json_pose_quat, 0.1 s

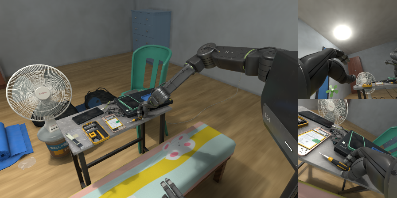R 558 -395 14, 20 16 -97, 61 -79 0, 22, tips 13 21 105, 20 57 106, 5 55 104, -8 34 55, -18 33 49. L 399 82 110, 54 -82 -19, -42 -7 -90, 40, tips 13 -13 104, 20 -66 105, 5 -66 105, -9 -34 56, -18 -33 50. Camera 416 414 602, 11 -86 -50, -99 -12 0
{"right": {"position": [0.558, -0.395, 0.014], "rotation": [0.042, -0.938, -0.322, -0.122], "gripper": 0.022, "thumb": [0.013, 0.021, 0.105], "index": [0.020, 0.057, 0.106], "middle": [0.005, 0.055, 0.104], "ring": [-0.008, 0.034, 0.055], "little": [-0.018, 0.033, 0.049]}, "left": {"position": [0.399, 0.082, 0.110], "rotation": [0.059, -0.366, 0.680, -0.632], "gripper": 0.040, "thumb": [0.013, -0.013, 0.104], "index": [0.020, -0.066, 0.105], "middle": [0.005, -0.066, 0.105], "ring": [-0.009, -0.034, 0.056], "little": [-0.018, -0.033, 0.050]}}

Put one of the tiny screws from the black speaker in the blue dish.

{"right": {"position": [0.559, -0.397, 0.018], "rotation": [0.043, -0.938, -0.322, -0.124], "gripper": 0.028, "index": [0.020, 0.058, 0.106], "middle": [0.005, 0.066, 0.106], "ring": [-0.009, 0.034, 0.055], "little": [-0.017, 0.033, 0.049]}, "left": {"position": [0.399, 0.081, 0.110], "rotation": [0.059, -0.366, 0.681, -0.631], "ring": [-0.009, -0.034, 0.055]}}
